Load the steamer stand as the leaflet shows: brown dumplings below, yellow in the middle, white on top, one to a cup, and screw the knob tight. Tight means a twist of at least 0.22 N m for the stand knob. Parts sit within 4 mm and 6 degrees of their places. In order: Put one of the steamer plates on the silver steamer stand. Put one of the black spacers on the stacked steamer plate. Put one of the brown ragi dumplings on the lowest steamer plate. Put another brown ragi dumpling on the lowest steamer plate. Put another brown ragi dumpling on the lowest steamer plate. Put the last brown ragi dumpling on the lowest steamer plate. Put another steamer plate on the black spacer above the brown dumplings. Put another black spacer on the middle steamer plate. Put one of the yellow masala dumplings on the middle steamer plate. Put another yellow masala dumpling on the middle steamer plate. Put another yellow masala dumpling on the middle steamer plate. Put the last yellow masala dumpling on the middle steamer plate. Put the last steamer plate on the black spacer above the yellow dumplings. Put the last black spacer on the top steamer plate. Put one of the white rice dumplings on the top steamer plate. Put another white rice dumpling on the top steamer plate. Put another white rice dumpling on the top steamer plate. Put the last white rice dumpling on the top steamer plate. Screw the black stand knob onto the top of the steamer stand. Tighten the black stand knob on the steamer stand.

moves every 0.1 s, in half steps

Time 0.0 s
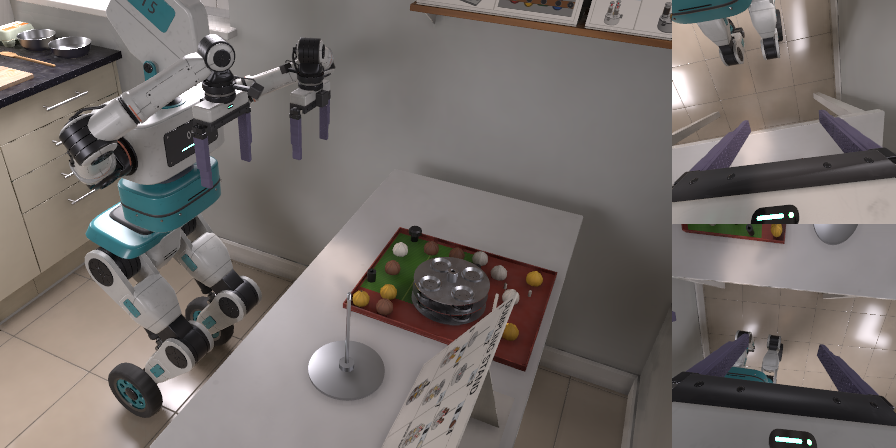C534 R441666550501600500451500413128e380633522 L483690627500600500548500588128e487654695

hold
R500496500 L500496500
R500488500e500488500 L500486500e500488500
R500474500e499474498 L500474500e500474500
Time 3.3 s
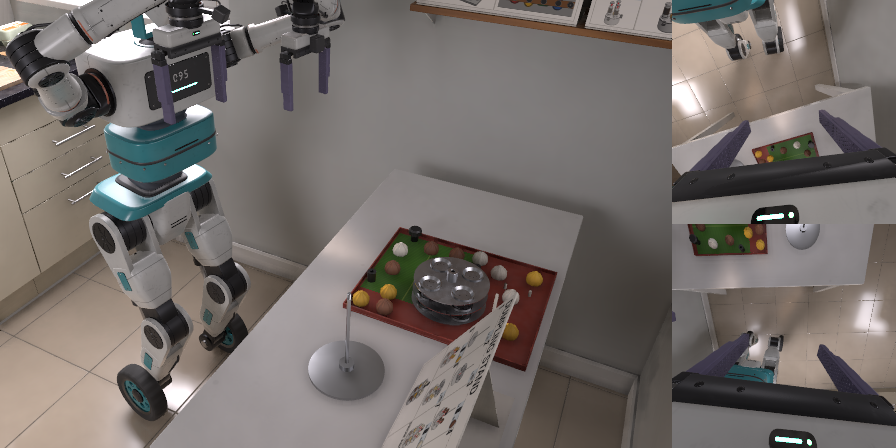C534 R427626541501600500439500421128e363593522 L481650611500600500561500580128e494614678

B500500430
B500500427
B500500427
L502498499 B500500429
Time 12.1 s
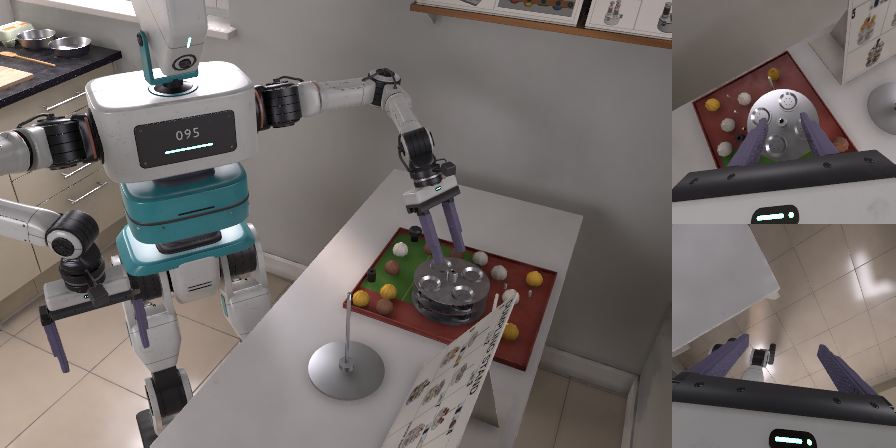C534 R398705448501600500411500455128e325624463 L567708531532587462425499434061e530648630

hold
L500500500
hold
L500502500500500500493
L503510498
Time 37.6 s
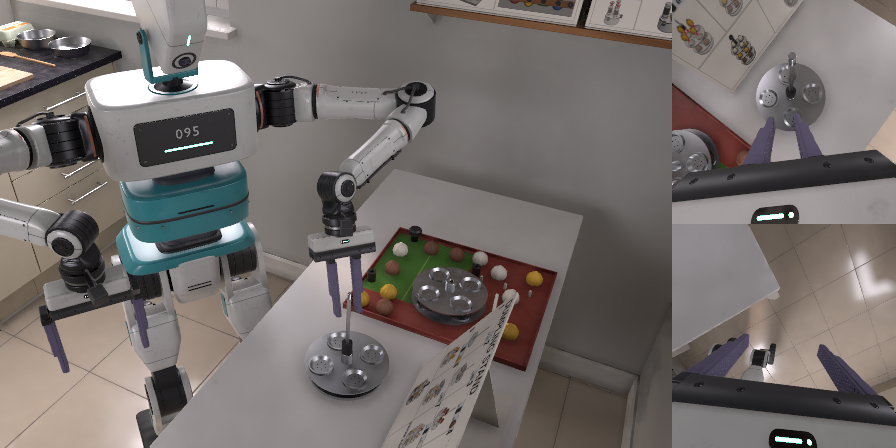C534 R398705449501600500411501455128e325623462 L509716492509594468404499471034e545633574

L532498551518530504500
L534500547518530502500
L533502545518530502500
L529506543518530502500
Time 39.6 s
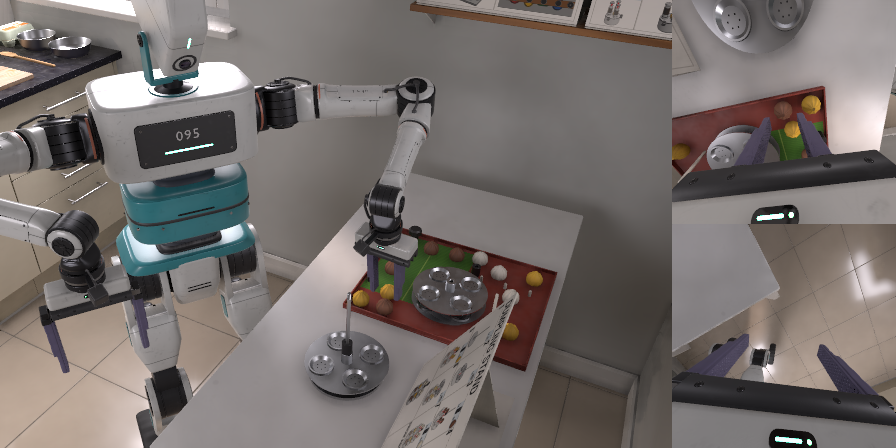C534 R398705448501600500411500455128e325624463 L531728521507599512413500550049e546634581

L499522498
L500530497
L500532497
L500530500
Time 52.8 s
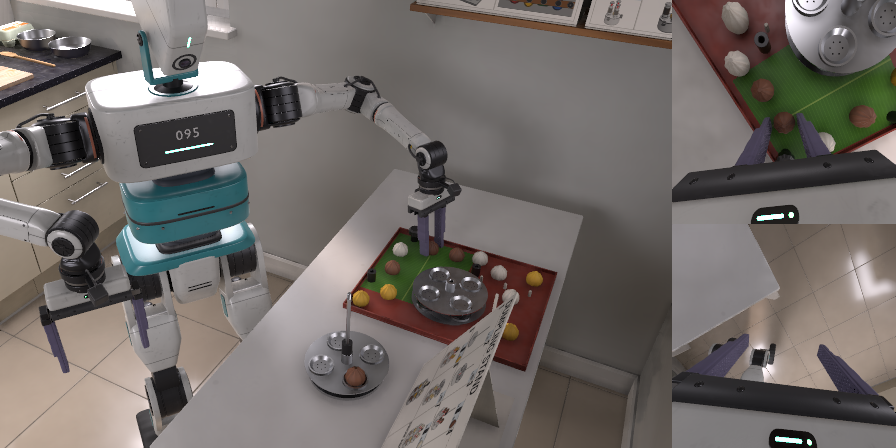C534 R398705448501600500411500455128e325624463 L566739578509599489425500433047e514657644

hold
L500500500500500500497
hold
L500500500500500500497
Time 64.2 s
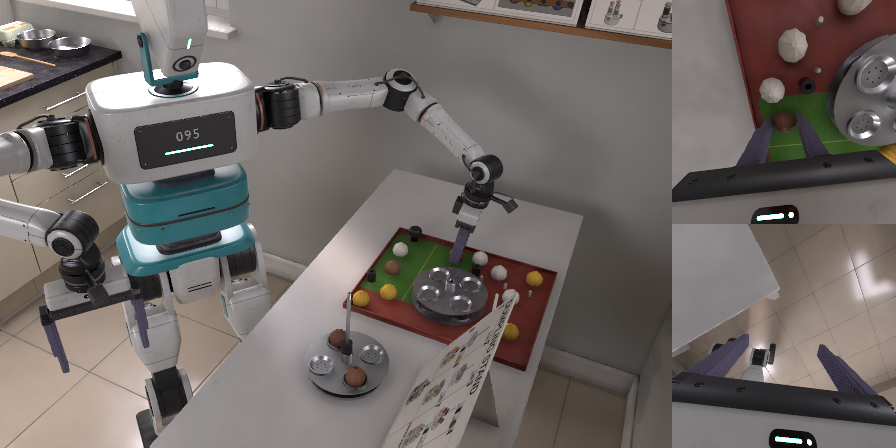C534 R398705448501600500411500455128e325624463 L581739572487599505461500408045e539643616

hold
L500500500500500500497
hold
L500500500500500500497
hold
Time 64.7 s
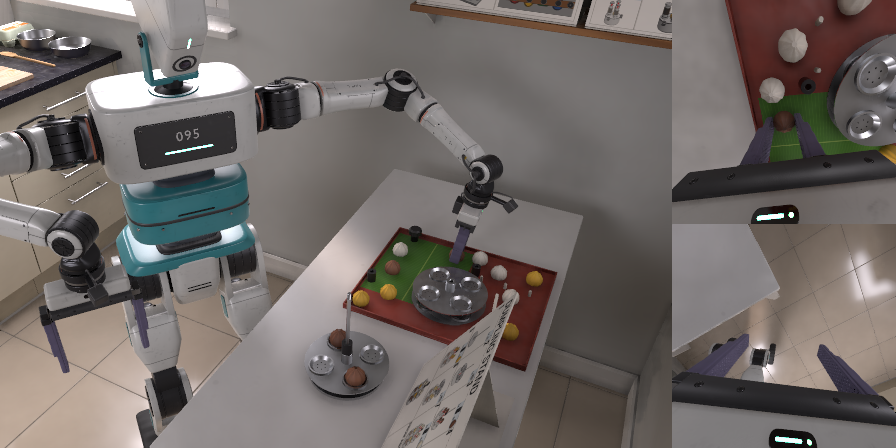C534 R398705448501600500411500455128e325624463 L581739572487599505461500408039e539643616

hold
L500500500500500500496
L500500500500500500509
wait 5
L500490500
L498476501
L498458501
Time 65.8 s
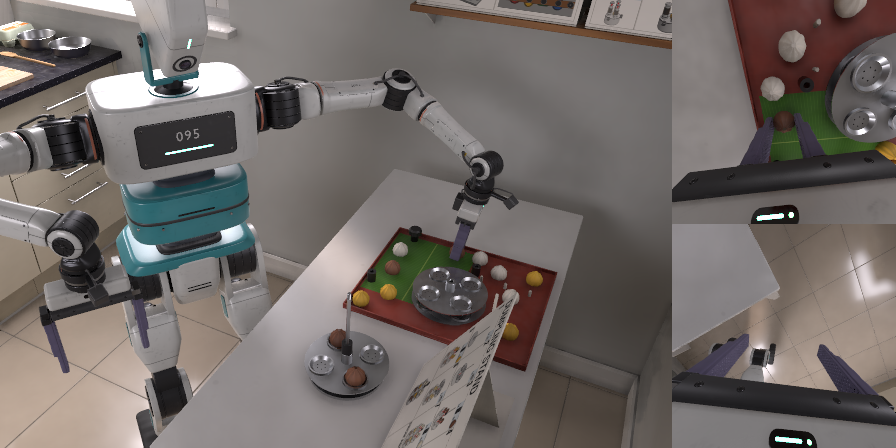C534 R398705448501600500411500455128e325624463 L581736572488599505461500408039e538643618

L497444500
L499436498
L495434494501498502500
L479440468501492502500
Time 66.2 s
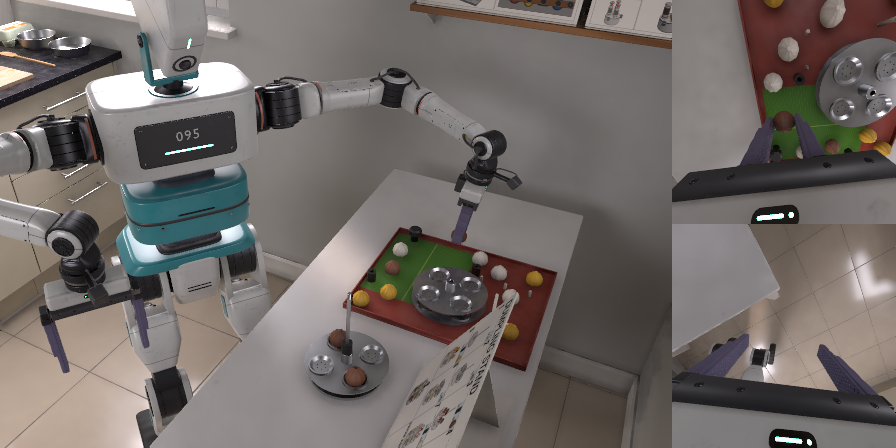C534 R398705448501600500411500455128e325624463 L580721571487599504463499407039e536643621

L463450443501488502500
L452466424500484500500
L445482414500480500500
L443490411501478502500
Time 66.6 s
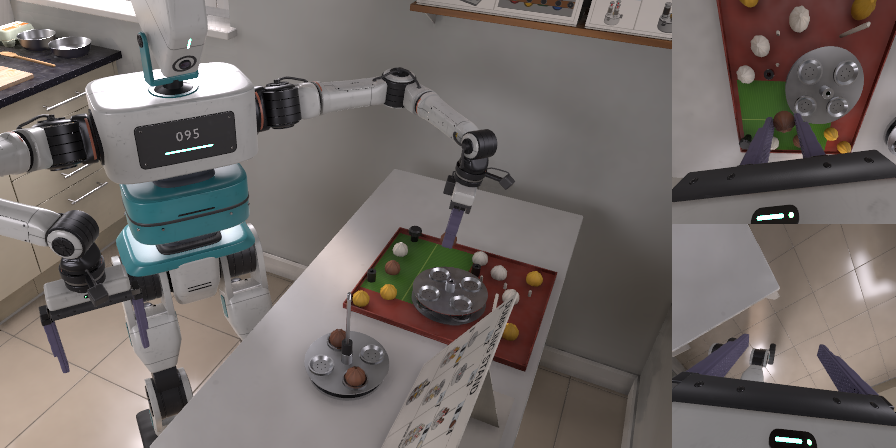C534 R398705448501600500411500455128e325624463 L569715554487599504475500403039e538641617

L443490408498478501500
L443488408498480501500
L443488411498480501500
L443490408498478501500
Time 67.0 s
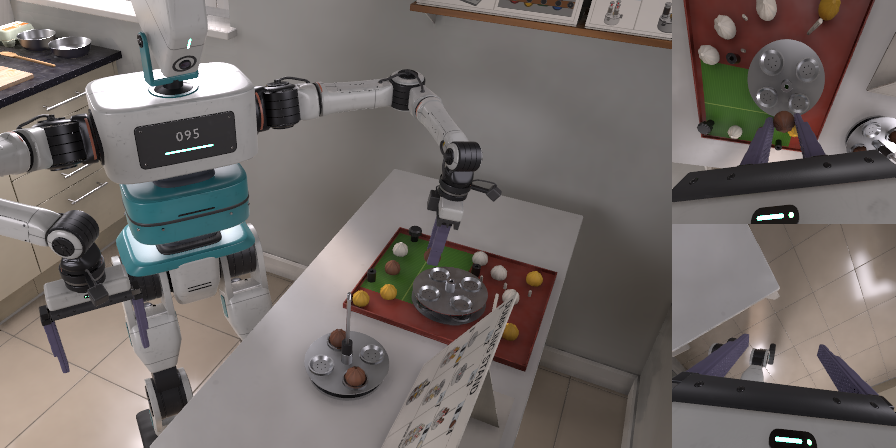C534 R398705448501600500411500455128e325624463 L558712536486599502489500401039e543638606

L444490405498478501500e514478433
L442490406498480501500
L443492411500480500500
L442500416500480500500
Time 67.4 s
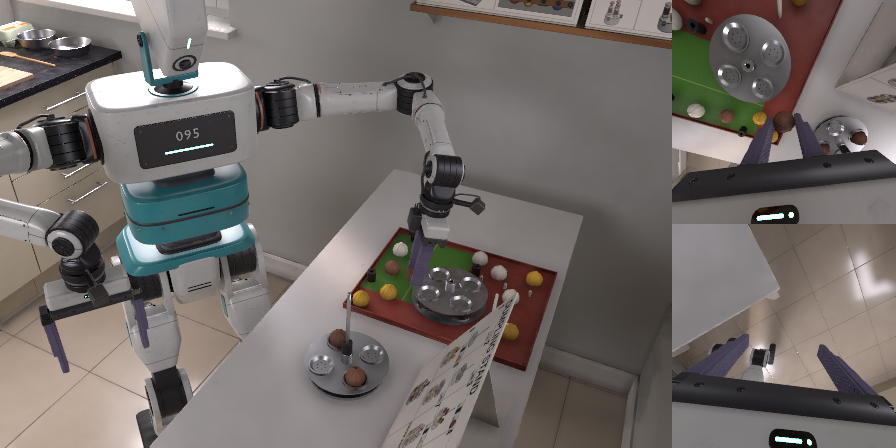C534 R398705448501600500411500455128e325624463 L544711513486599500507500400039e545634590

L442504416497480500500
L442508416497482500500
L442514416500484500500
L445520417498486501500
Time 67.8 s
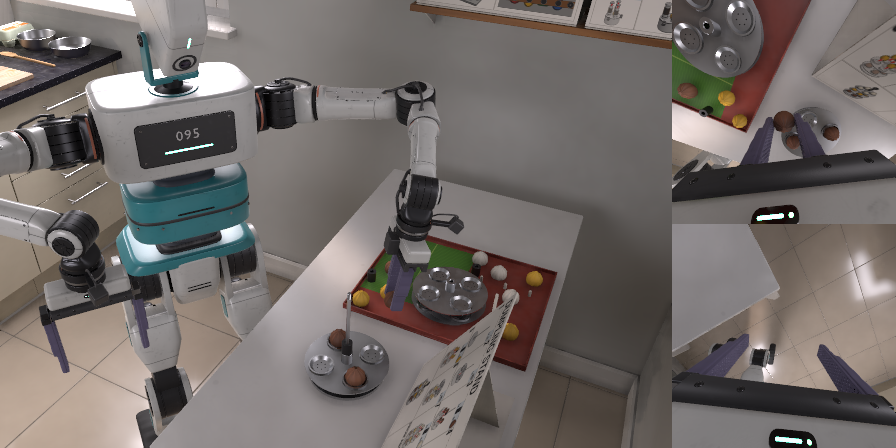C534 R398705448501600500411500455128e325624463 L531713495487599498520500402039e545633572

L447524423498486501500e483498421
L452534431498486501500
L461544442499490498500
L477550465499494498500
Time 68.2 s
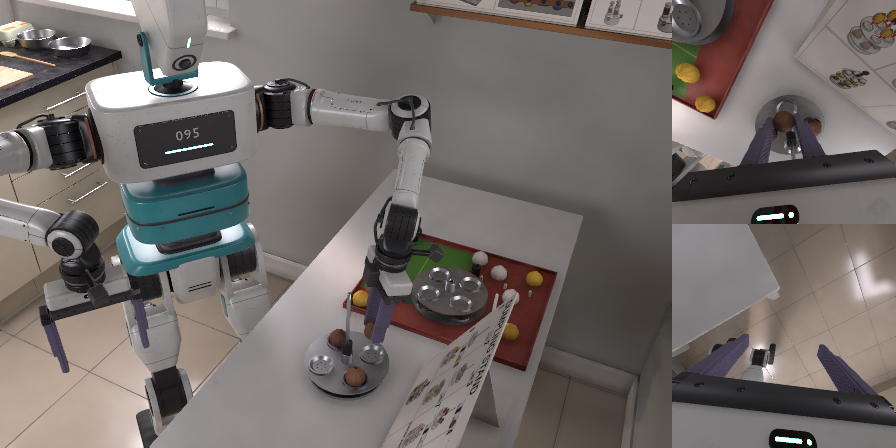C534 R398705448501600500411500455128e325624463 L521721481487599497528500404039e540635556

L492548486
L500538497
L503526500
L503514500
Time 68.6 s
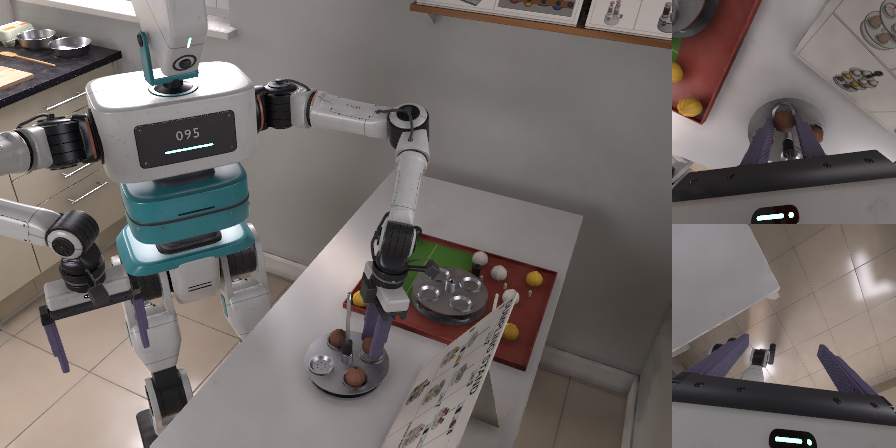C534 R398705448501600500411500455128e325624463 L521729480487599496529500404039e539638553

hold
hold
hold
L500504500
L502510499
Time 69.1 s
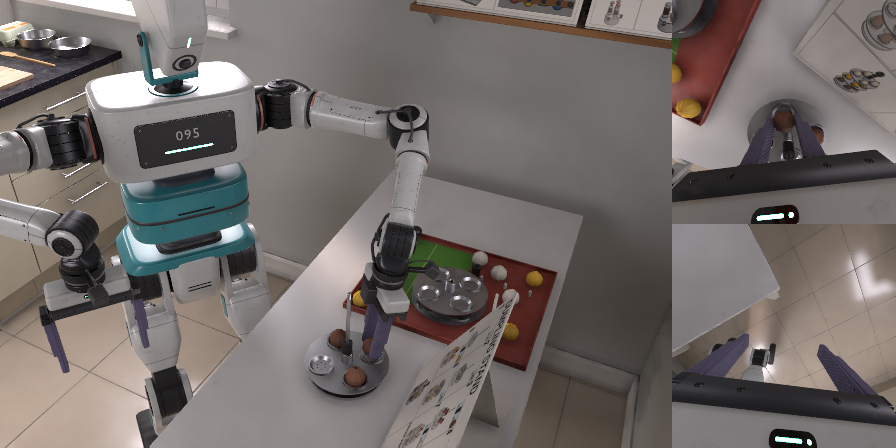C534 R398705448501600500411501455128e325624463 L521730480487599496529500404039e539639553

L502512499
L500510500
L501510502
L501508502
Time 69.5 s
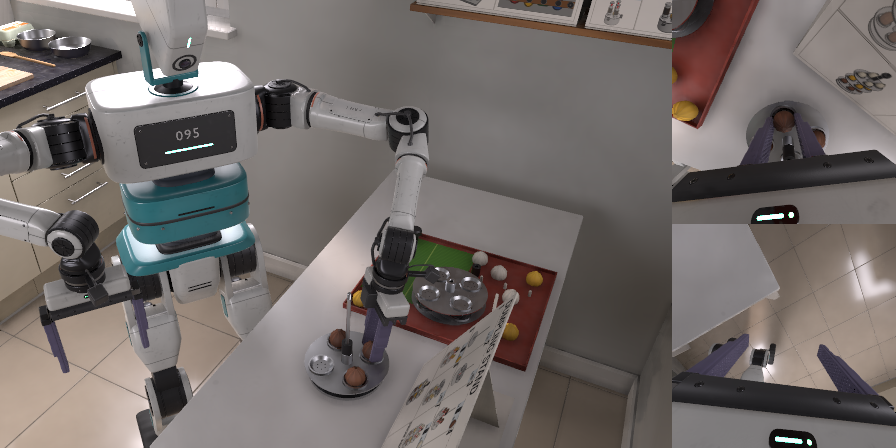C534 R398705448501600500411500455128e325624463 L521732480487599496529500404039e539640553

L500504500
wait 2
L500500500
L500500500500500500514
L500500500500500500512
hold
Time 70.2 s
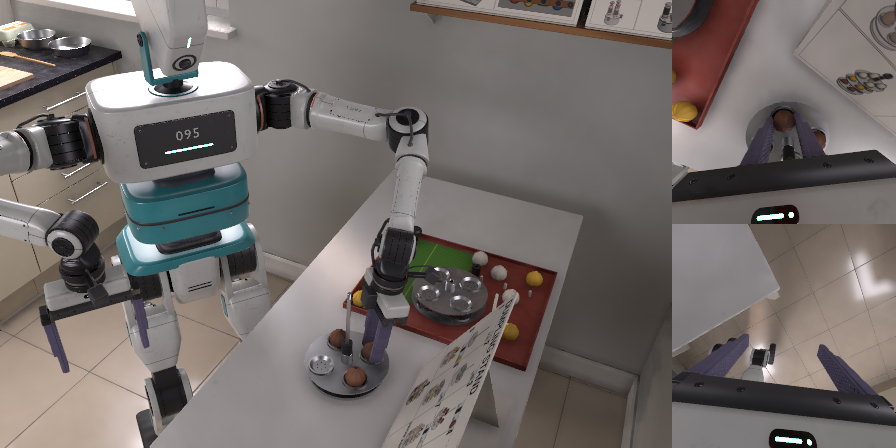C534 R398705448501600500411500455128e325624463 L521733480487599496529500404040e539640553

hold
hold
hold
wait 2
L500490500
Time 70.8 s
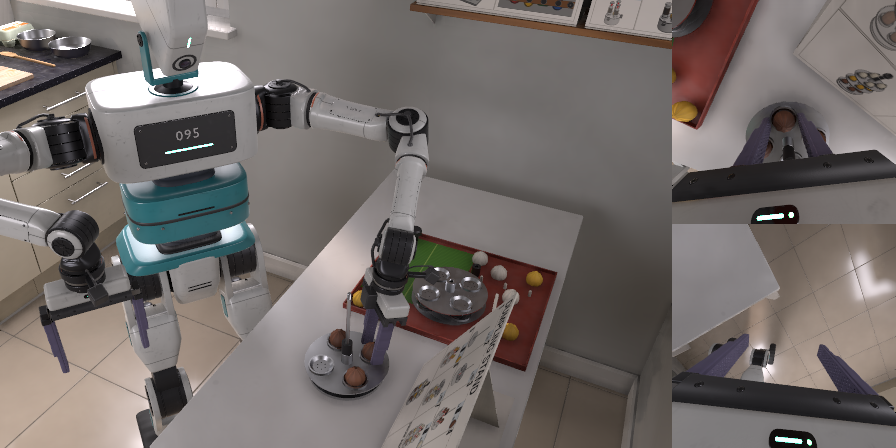C534 R398705448501600500411500455128e325624463 L521732480487599496529500404051e539640553

L500476500
L503460500
L504448505500500500505
L512444523
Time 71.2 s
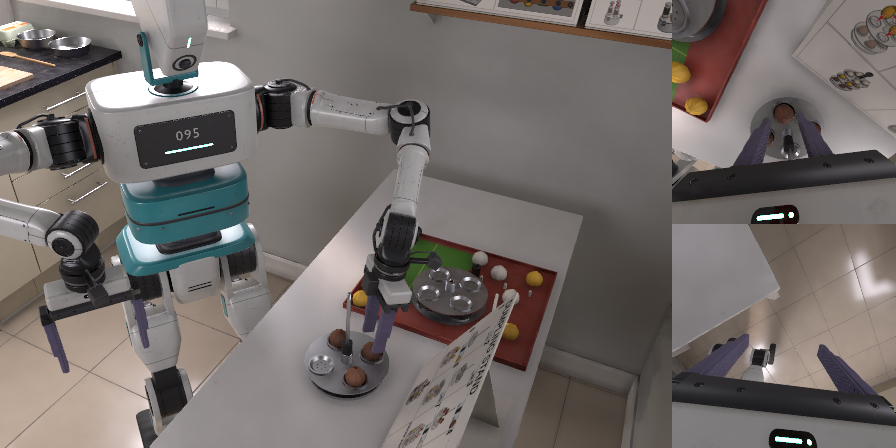C534 R398705448501600500411501455128e325624463 L522724480487599495529499404051e540637555

L522448544502504499503
L529456568502508496500
L532464585503508493500
L530476597503510493500
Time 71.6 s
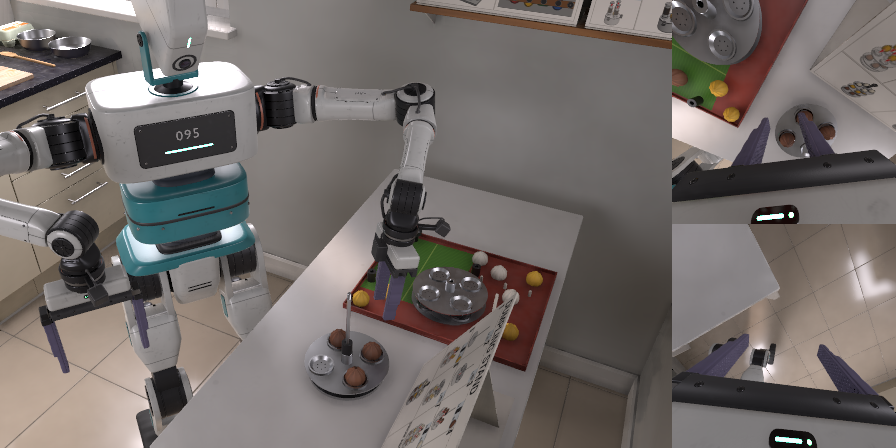C534 R398705448501600500411501455128e325624463 L528714497491600497524499403054e544633569

L525490603503514490500e511494593
L520502606505514489500
L514506605505514489500
L514512605503514488500
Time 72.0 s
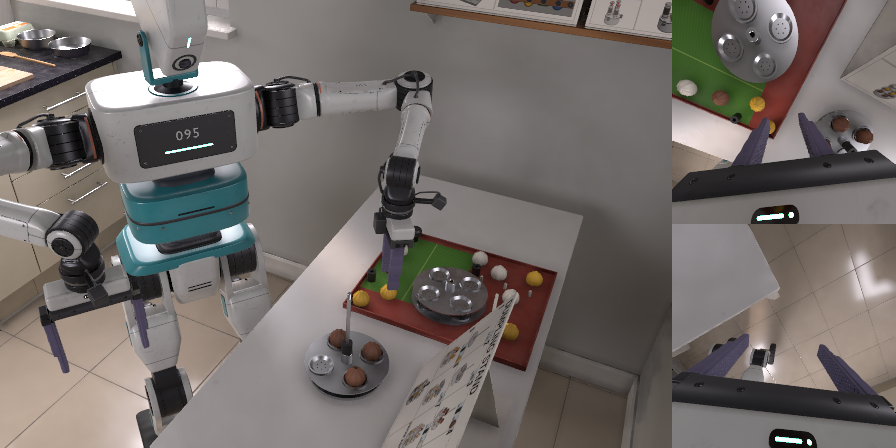C534 R398705448501600500411501455128e325624463 L532714517498600499515499401054e545634591

L517514606503514488500
L514514605503516488500
L513514604502516489500
L515516603502514489500
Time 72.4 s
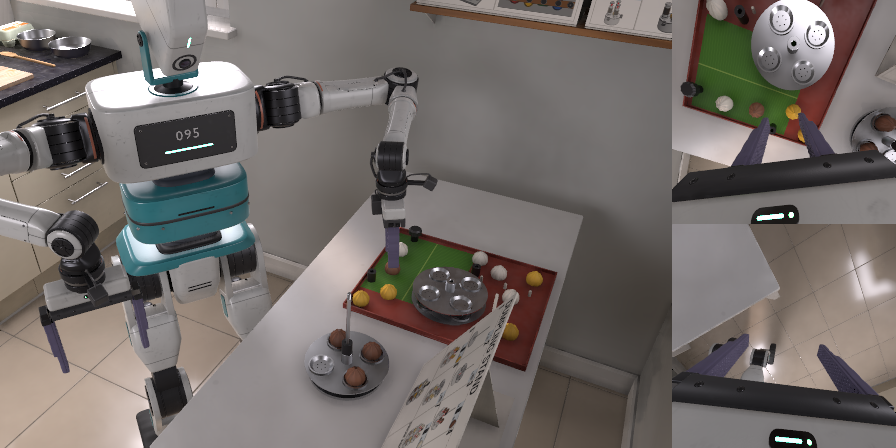C534 R398705448501600500411501455128e325624463 L536717543508600499501498400054e539641615

L516520597502512489500
L513536572501510492500e453526571
L511550546502506496500
L506544523
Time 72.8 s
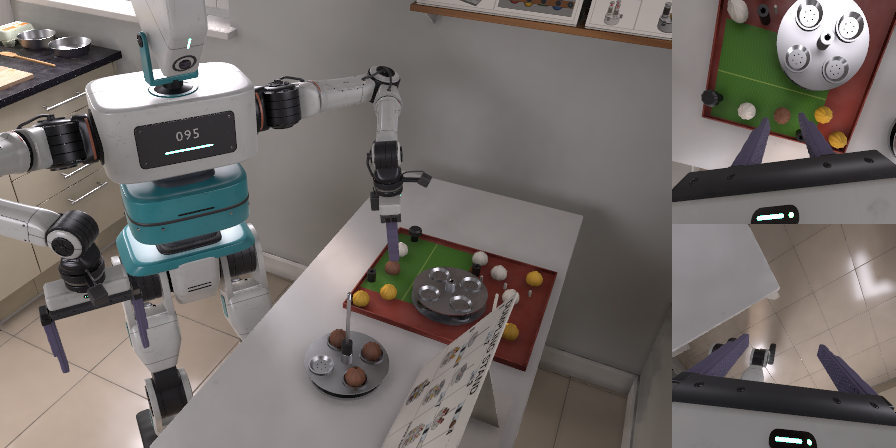C534 R398705449501600500411501455128e325624463 L538724556513599498495499400054e529646631

L503530510502502499500
L500514503
L498504501
hold
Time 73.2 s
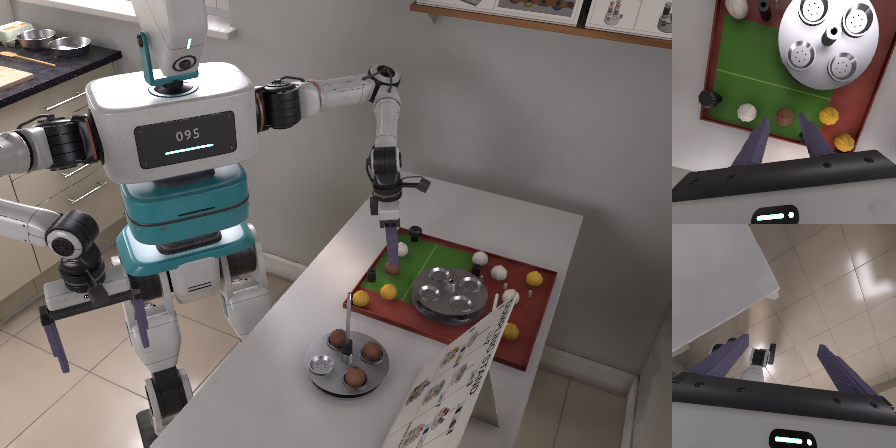C534 R398705448501600500411501455128e325624463 L538728558514599499494500400054e529645632

hold
L502508499500498500500
L503518500
L503526500
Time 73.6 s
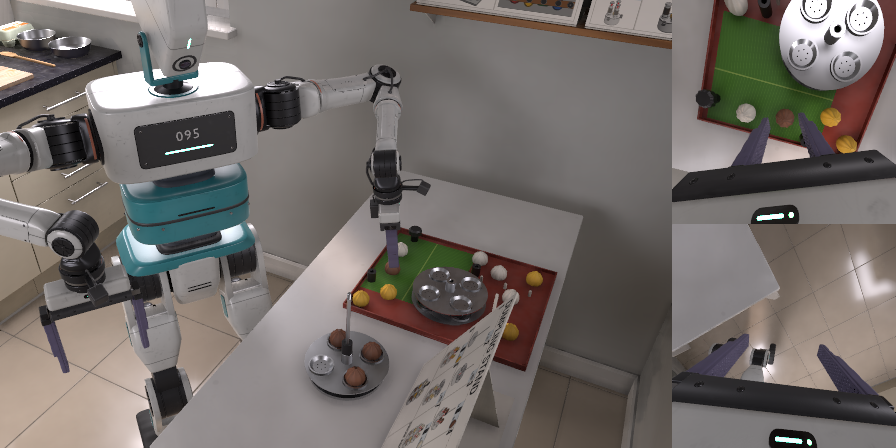C534 R398705448501600500411500455128e325624463 L539731558514599499495500400054e530645631

L503528500
L501528502
L500526500
L500522500
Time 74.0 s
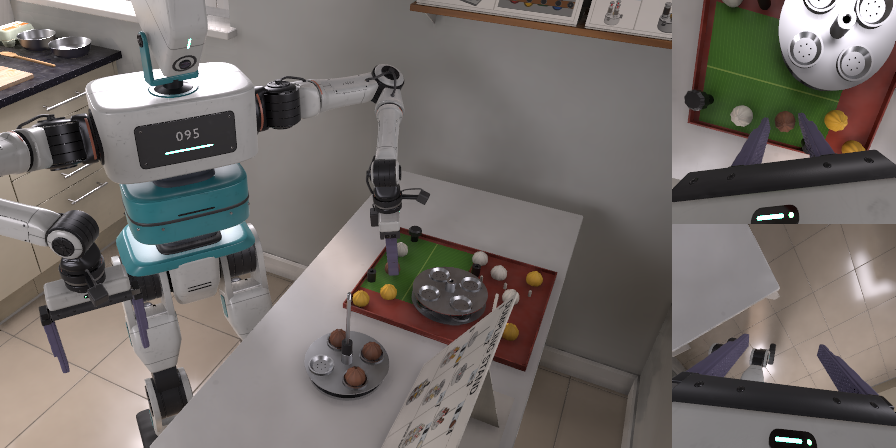C534 R398705448501600500411500455128e325624463 L539736558514599499495500400054e531644629

L500518500
hold
L500502500
hold
L500500500500500500497
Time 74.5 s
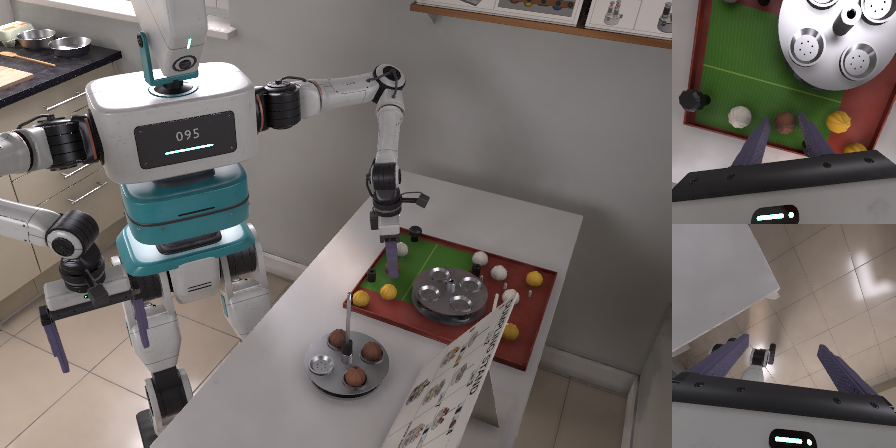C534 R398705448501600500411500455128e325624463 L539739558514599499495500400054e532644628

L500500500500500500496
L500500500500500500509
L500500500500500500497
L500500500500500500497
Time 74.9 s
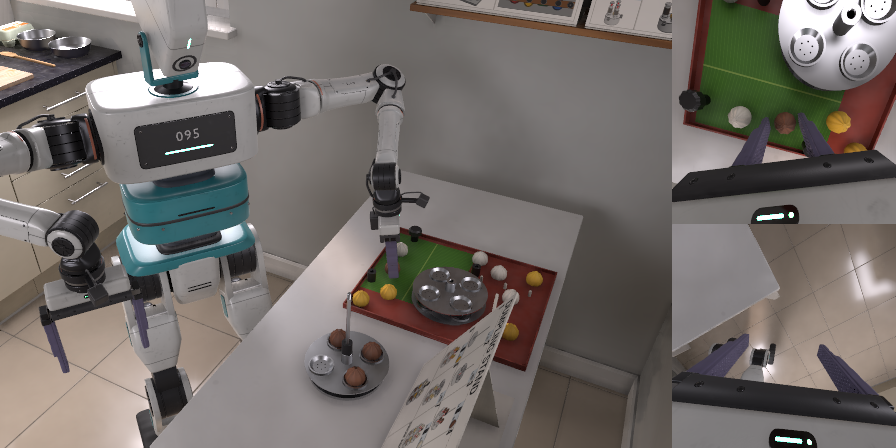C534 R398705448501600500411500455128e325624463 L539739558514599499495500400053e532644628

L500500500500500500497
L500500500500500500497
hold
hold
L500500500500500500509
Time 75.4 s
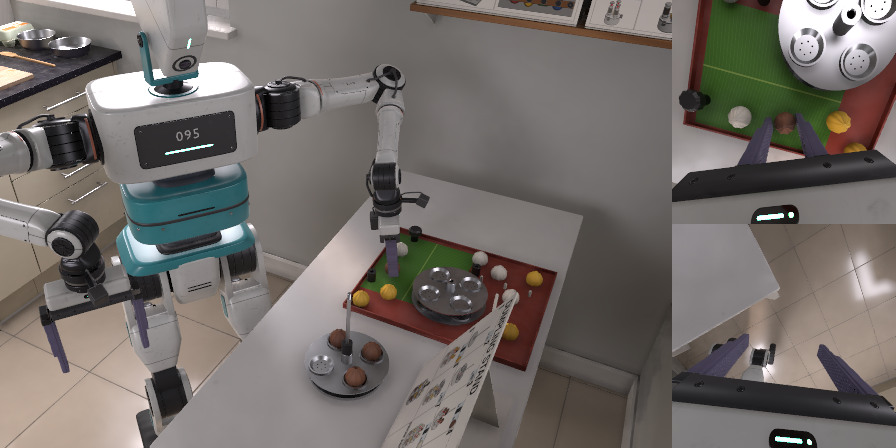C534 R398705448501600500411500455128e325624463 L539739558514599499495500400043e532644628

L500500500500500500497
hold
hold
L500500500500500500497
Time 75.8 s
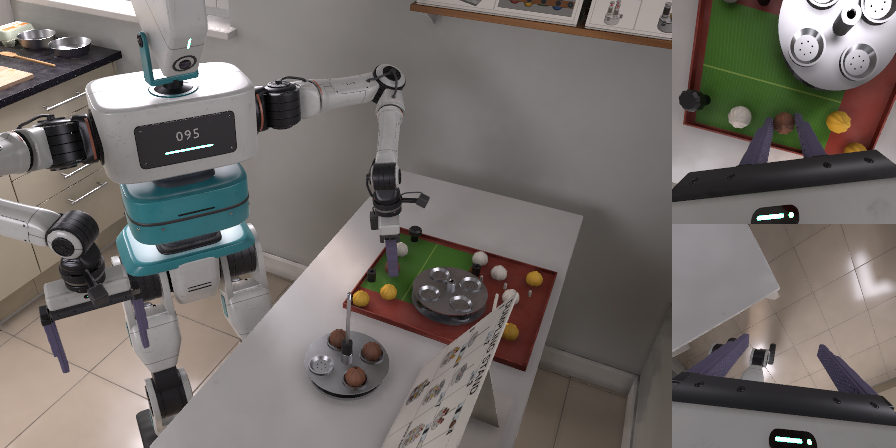C534 R398705448501600500411500455128e325624463 L539739558514599499495500400040e532644628

L500500500500500500497
hold
hold
hold
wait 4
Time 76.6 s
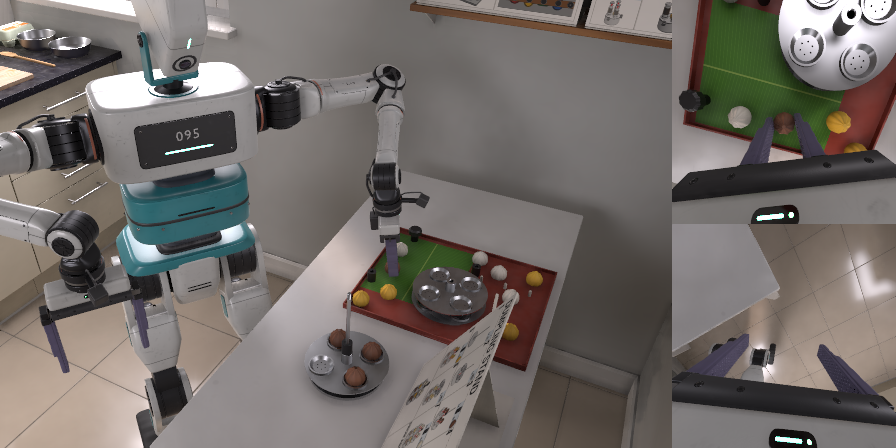C534 R398705448501600500411500455128e325624463 L539739558514599499495500400039e532644628

L499488498
L499474498
L499456498
L498442497
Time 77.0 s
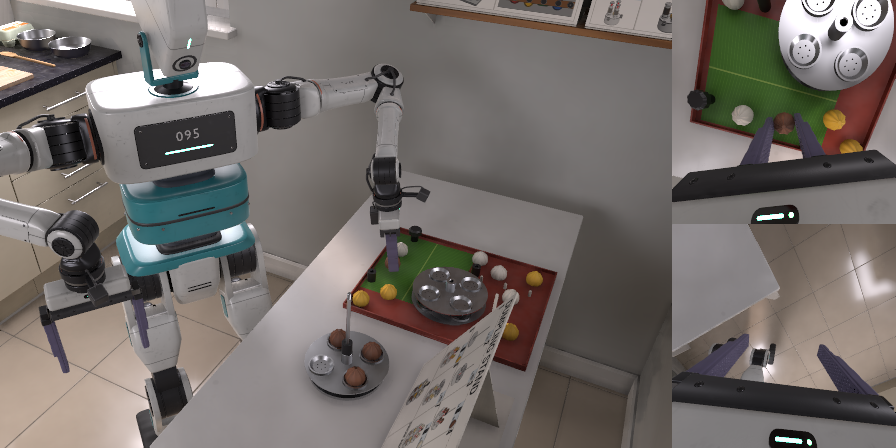C534 R398705448501600500411500455128e325624463 L539733558514599499495499400039e530644630

L491432487
L481430470500498500500
L466448443500496500500
L452468424500494500500
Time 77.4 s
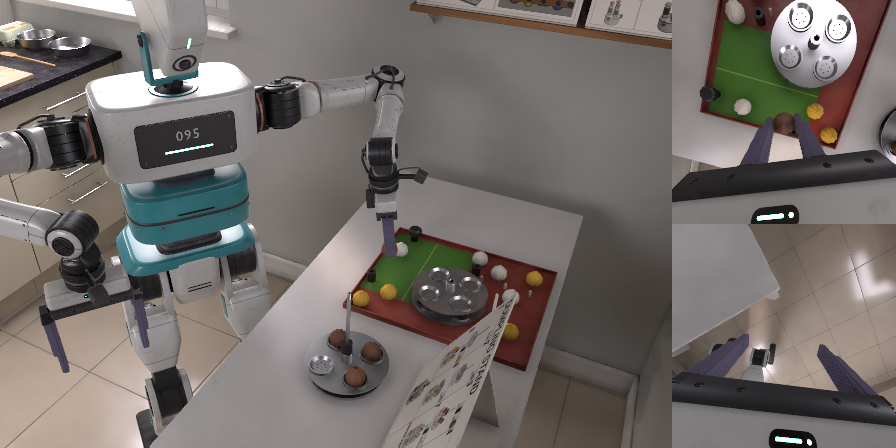C534 R398705449501600500411500455128e325624463 L536720553514599498496499400039e534643625

L444478415501494502500
L442482413501494502500
L444484412500494500500e535464371
L444486412500494500500
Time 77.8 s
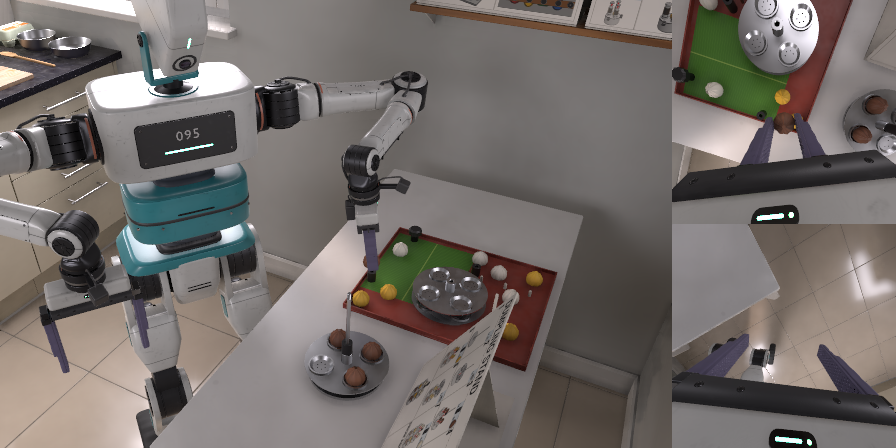C534 R398705448501600500411500455128e325624463 L522715532514599500501500400039e544637598

L444486412500494500500
L443486411498494501500e495476377
L443484408498492501500
L443484408498490501500
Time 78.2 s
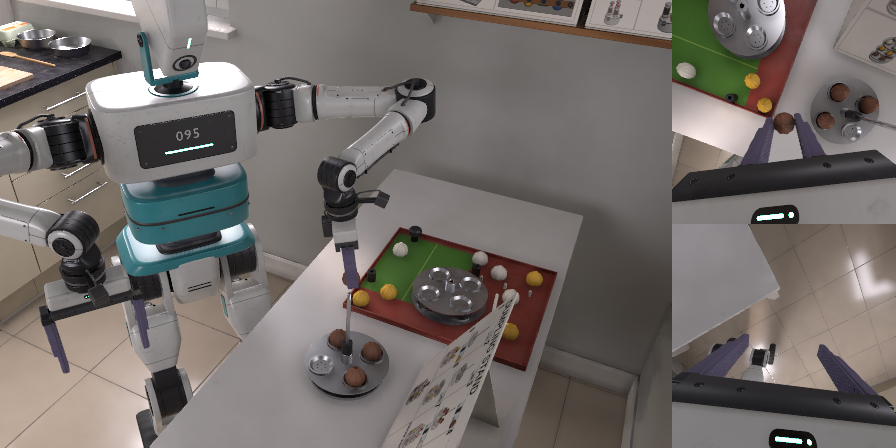C534 R398705448500600500411500455128e325624463 L511712514514599501506500400039e544631570

L445490407498488501500
L448494404498486501500
L453496404498482501500e451492402
L460502403497480500500
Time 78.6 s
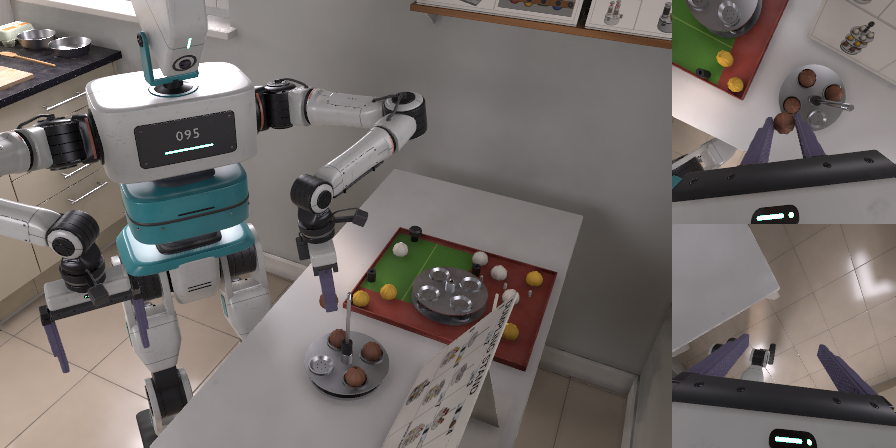C534 R398705448500600500411500455128e325624463 L498710491514599503518501402039e535629546

L478520408497482500500
L495540417498486501500
L505554442498492501500
L509558469
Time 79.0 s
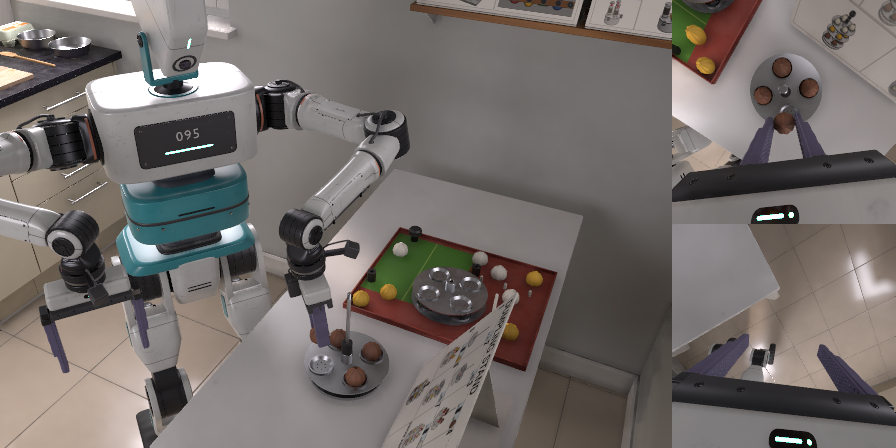C534 R398705448501600500411500455128e325624463 L495717474513599505529501404039e525634532

L508552487
L505542496497500500500
L503534500
L504528502499500498500
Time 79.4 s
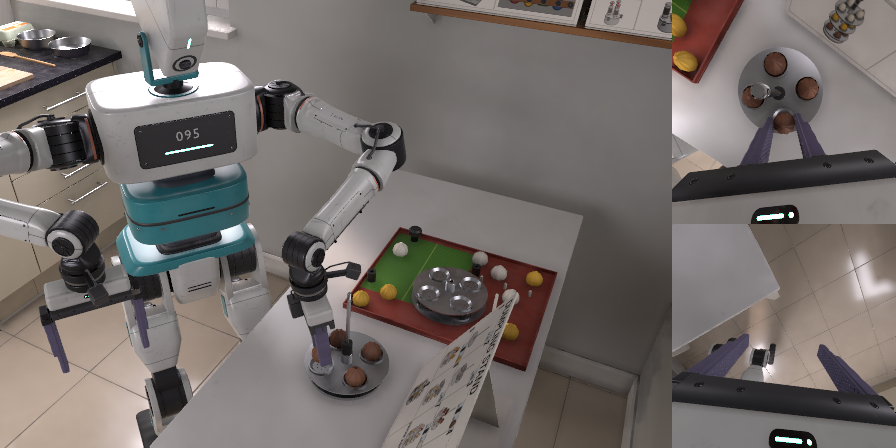C534 R398705448501600500411500455128e325624463 L496727472513599504529500404039e525639531

L503516500
hold
hold
hold
L498504501
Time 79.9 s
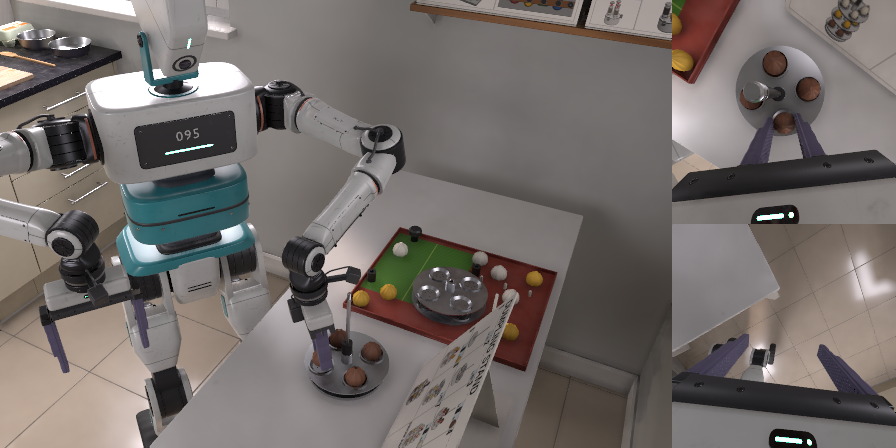C534 R398705448501600500411500455128e325624463 L497729472514599504529499404039e524640530

L497508502
L497512502
L498512501
L499510498
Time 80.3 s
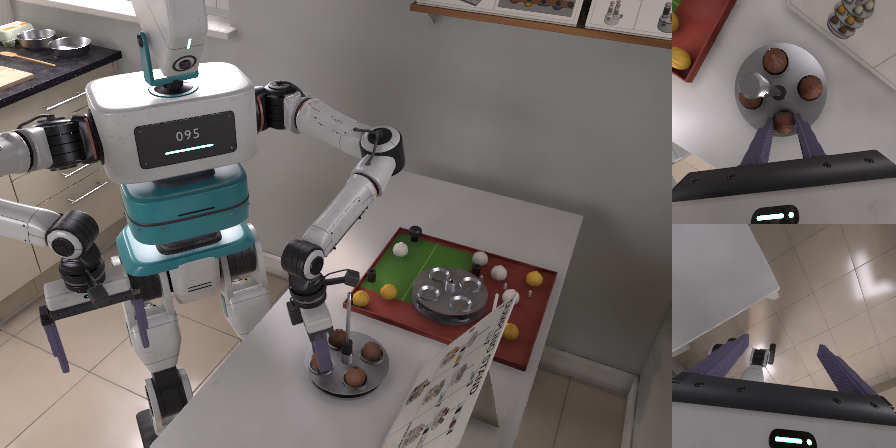C534 R398705448501600500411500455128e325624463 L496731472514599504529499404039e524642530

L499508498
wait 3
L500500500500500500512
hold
hold
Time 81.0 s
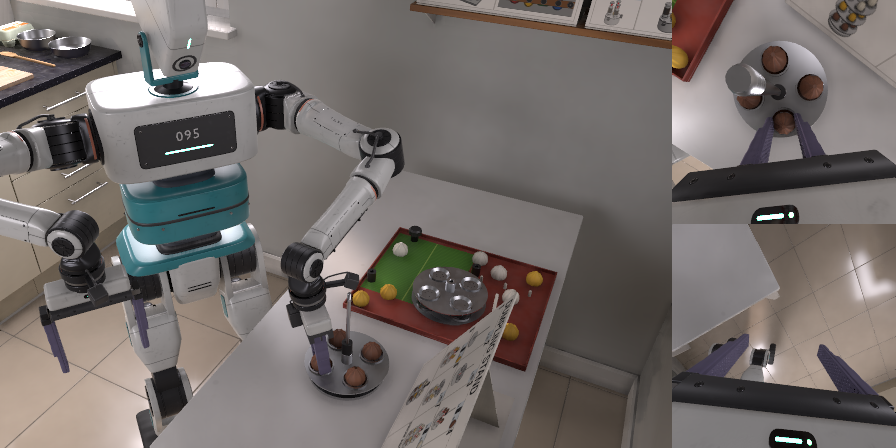C534 R398705448501600500411500455128e325624463 L496733472514599504529500404039e524642530

hold
hold
hold
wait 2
L500488500
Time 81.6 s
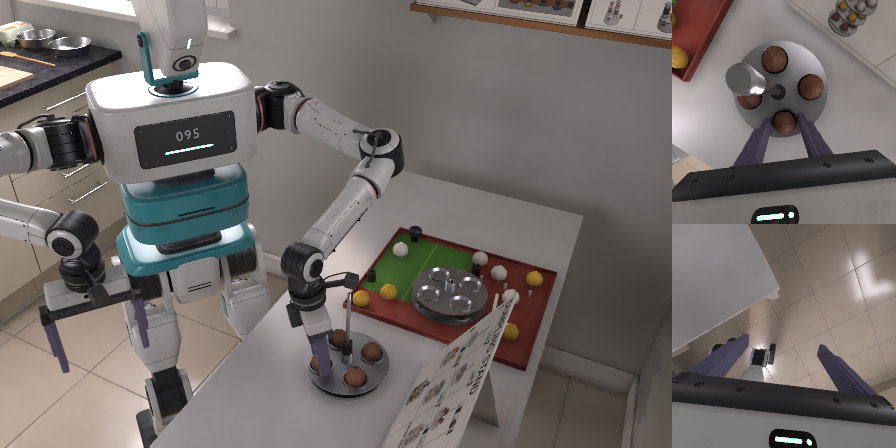C534 R398705448501600500411500455128e325624463 L496732472514599504529500404051e524642530

L499474498
L499460498
L497448502
L493438510500502500500
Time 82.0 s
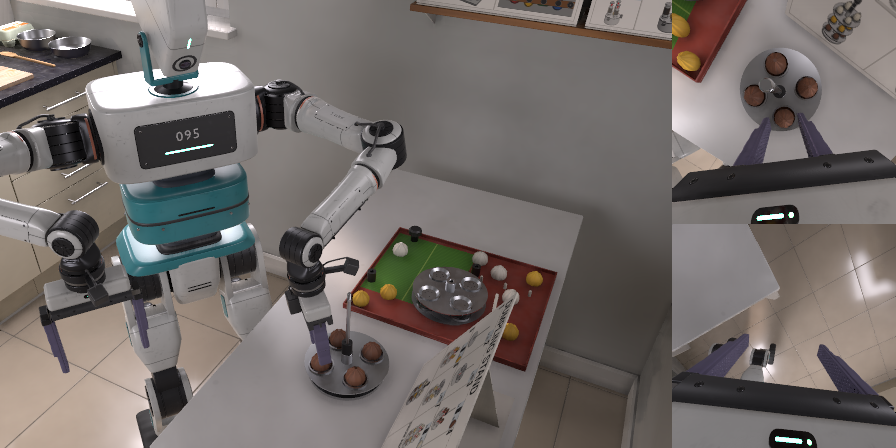C534 R398705448501600500411501455128e325624463 L495722472514599503529499404051e525638531

L490436524500504500500
L493436545500508500500e521458529
L501444563502514499497
L525462576504522495509
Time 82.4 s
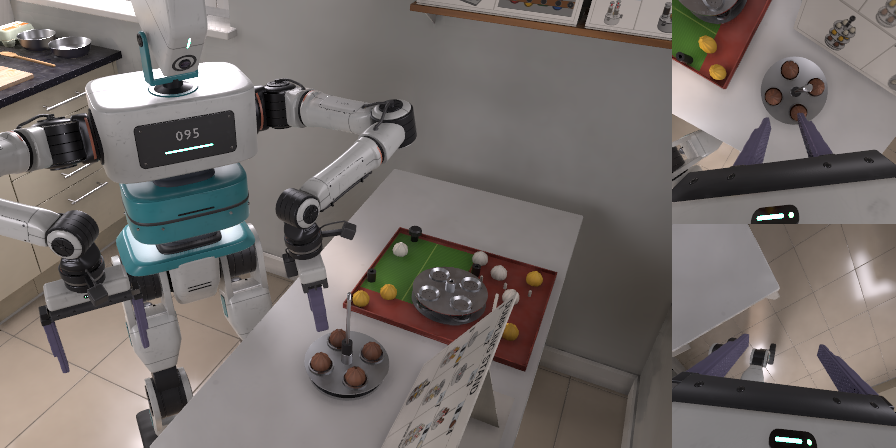C534 R398705448501600500411501455128e325624463 L495709483515599502521498402051e530630538

L546478580504530492500
L559486581503534490500
L563488580501534492497
L567490575501534492500
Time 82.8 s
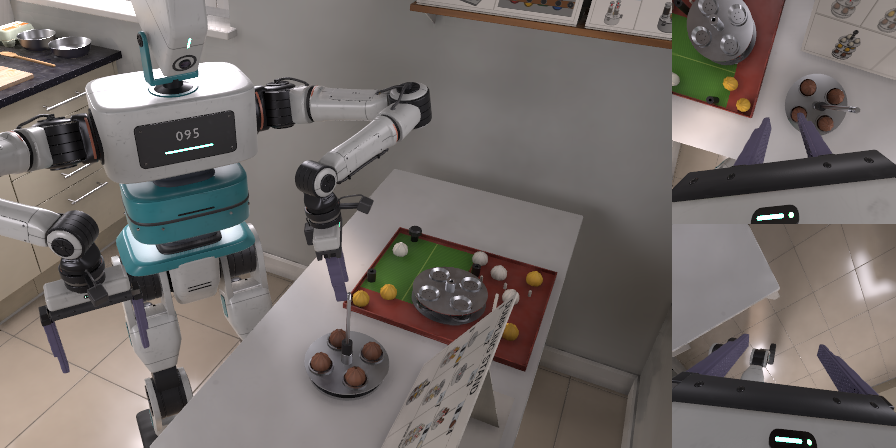C534 R398705448501600500411501455128e325624463 L506706499521598498498498400050e539627556

L573492571501534492500
L582498562500532490500e524506608
L589504554500532490497
L591510548500534490500
